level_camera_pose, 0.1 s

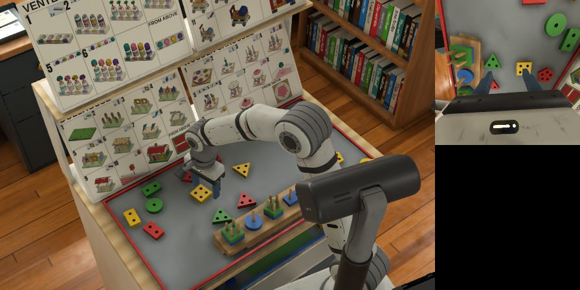R -76 1338 1056, 1 100 0, -78 0 63, 66. Base. Camera 2299, -2 74 68, 100 3 0
R481835514501600500422500563066 B500500500

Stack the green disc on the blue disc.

R465835516500600500416500554066
